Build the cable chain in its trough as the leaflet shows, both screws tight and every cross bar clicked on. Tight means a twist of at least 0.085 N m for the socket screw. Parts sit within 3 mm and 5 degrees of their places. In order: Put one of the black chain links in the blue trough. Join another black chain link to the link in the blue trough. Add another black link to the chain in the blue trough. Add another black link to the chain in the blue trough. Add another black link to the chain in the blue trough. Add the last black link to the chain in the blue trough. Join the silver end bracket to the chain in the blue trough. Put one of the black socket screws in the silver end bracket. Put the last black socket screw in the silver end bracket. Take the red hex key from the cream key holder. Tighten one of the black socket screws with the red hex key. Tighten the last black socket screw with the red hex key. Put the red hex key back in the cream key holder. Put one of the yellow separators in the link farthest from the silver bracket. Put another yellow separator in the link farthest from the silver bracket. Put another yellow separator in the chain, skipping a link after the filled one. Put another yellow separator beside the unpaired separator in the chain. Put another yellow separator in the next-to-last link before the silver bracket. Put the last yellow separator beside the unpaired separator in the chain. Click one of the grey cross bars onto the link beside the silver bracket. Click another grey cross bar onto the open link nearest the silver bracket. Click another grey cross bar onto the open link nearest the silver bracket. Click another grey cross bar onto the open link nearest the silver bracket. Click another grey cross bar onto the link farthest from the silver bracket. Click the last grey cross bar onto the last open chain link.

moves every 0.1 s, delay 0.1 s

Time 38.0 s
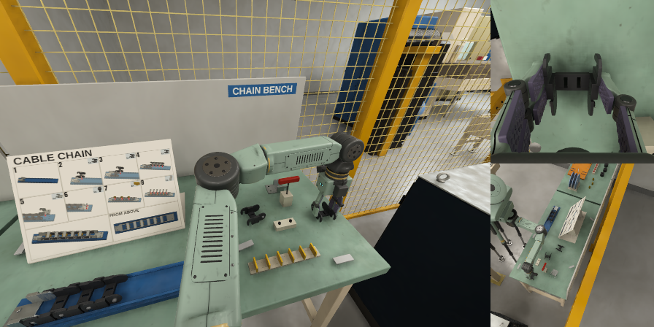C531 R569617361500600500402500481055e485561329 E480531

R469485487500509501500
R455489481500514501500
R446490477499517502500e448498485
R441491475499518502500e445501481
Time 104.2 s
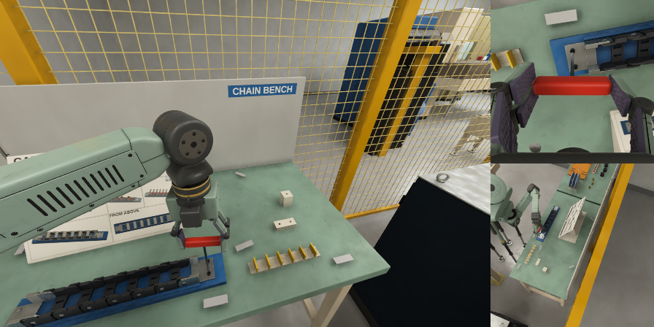C531 R476589310500600500404500472079e413545248 E480531

R500499499500445500500e500499498
R500499499500445500500e501498497
R499500500500446500500e501498497
R499500499500447500500e499502500
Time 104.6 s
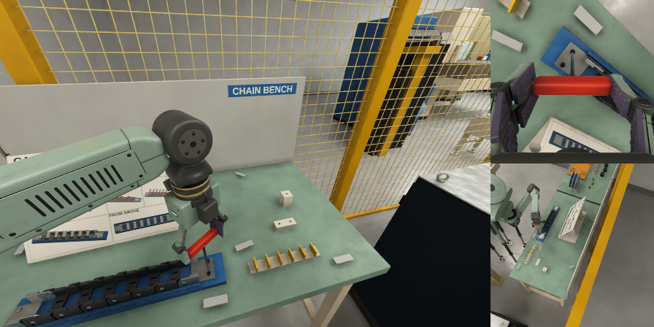C531 R476589310500600500447499415079e414544248 E480531

R500502499500461500500e499501499
R500504500500475500500
R500505500500488500500
R500506499500498500500
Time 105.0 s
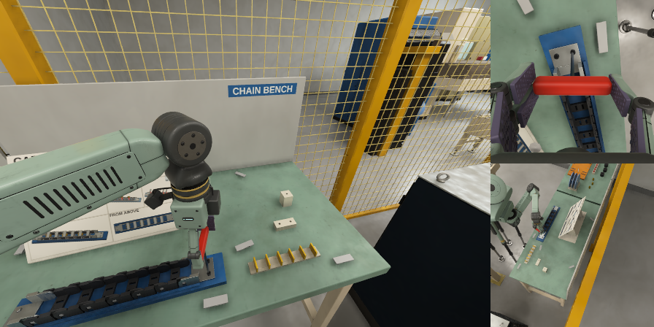C531 R476590310500600499507499400079e414543246 E480531

R500505500500509500500
R500505500500521500500e492518511
R500505501500536500500e491523516
R500505501499547500500e491524518
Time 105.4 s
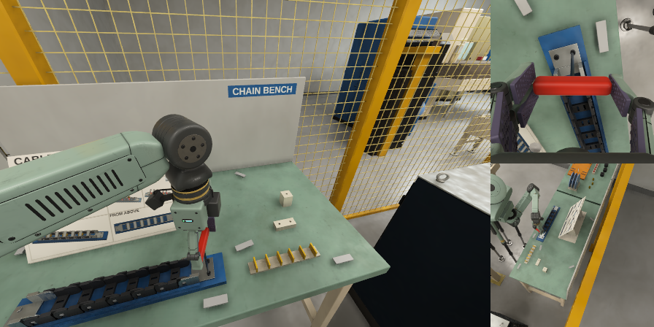C531 R476591310500600500493500400079e412546248 E480531

R501505501499552500500e492524518
R501505501500554500500e495518513
R500505500500553500500e498508505
R500504500500553500500e499503501
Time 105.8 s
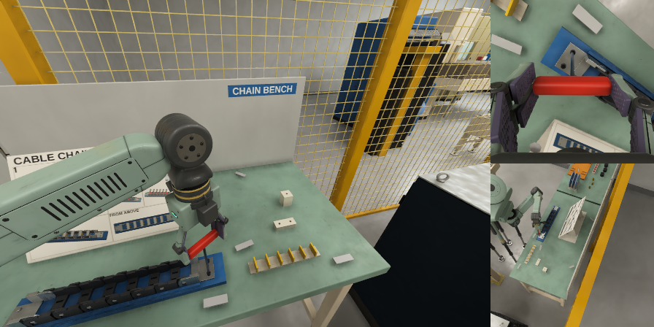C531 R476591310500600500427500431079e410554255 E480531

R501504500500555500500e500499498
R501504500499555500500e500500501
R500504500500555500500e500503502
R500504500500555500500e499503501
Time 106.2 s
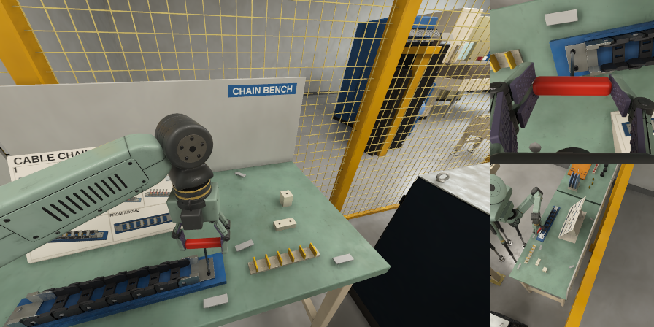C531 R477591311500600500400500503079e410555255 E480531

R501504500500554500500e500501501
R501501500500553500500e501496498
R500501499501553500500e500501499
R500501499501553500500e499504501
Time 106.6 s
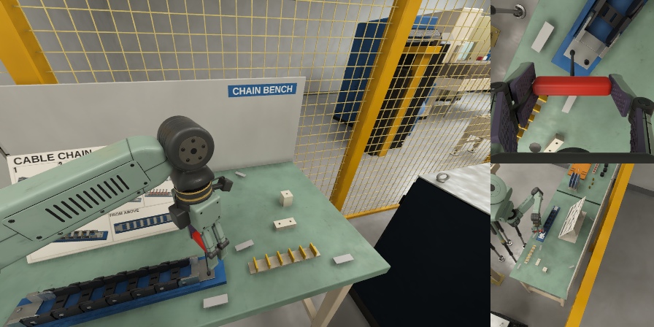C531 R477592310500600499434500575079e410555255 E480531

R500501500500553500500e500501501
R500501500500552500500e501497498
R500501500501553500500e500498496
R499501500501553500500e500498496
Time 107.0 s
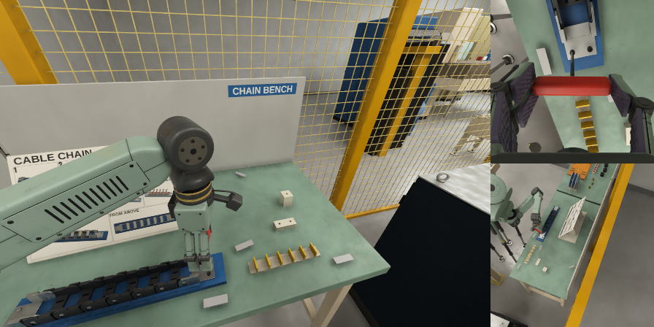C531 R477592310500600499517501599079e410555255 E480531

R499501500501554500500e499502498
R499500500501553500500e499504501
R499500500501552500500e500502500
R499500501501554500500e500498496
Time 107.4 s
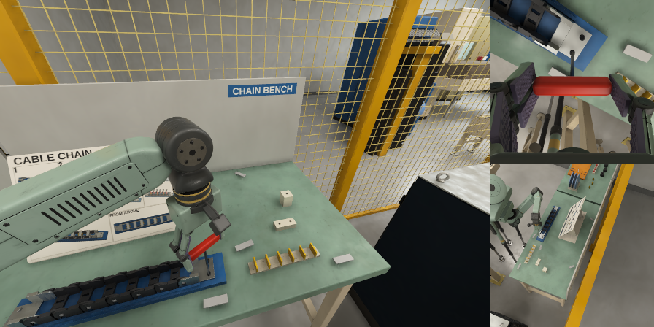C531 R477592309500600499583500556079e409556255 E480531

R500500501501553500500e500499498
R500500501500553500500e499503503
R499500501500554500500e498506503
R499500500500550499500e496515508
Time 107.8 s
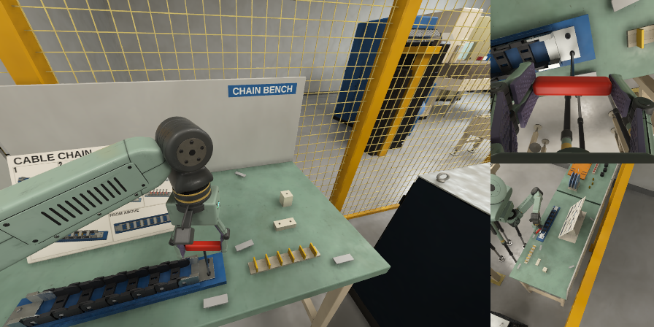C531 R477592309500600499600500491079e409556255 E480531

R500500500501530499500
hold
R500500500500501500500
hold
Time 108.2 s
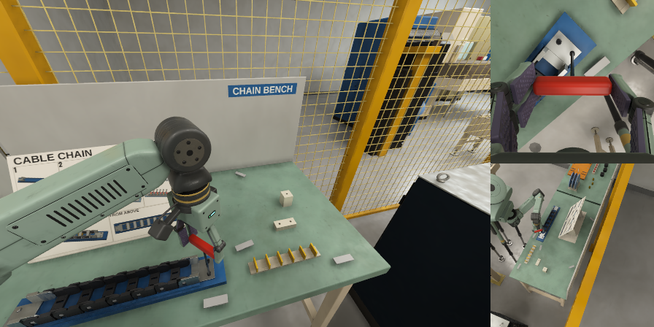C531 R476592309500600500584500446079e408560258 E480531

hold
R500496500
R500493500500498500500
R500493500500487500500
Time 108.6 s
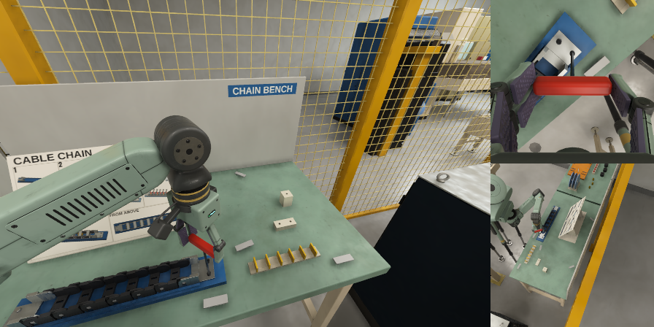C531 R476591309500600500584500446079e409560258 E480531

R500497500500473500500e505479485
R501500499500459500500
R501500499500449500500
R501500500500447500500e510474480
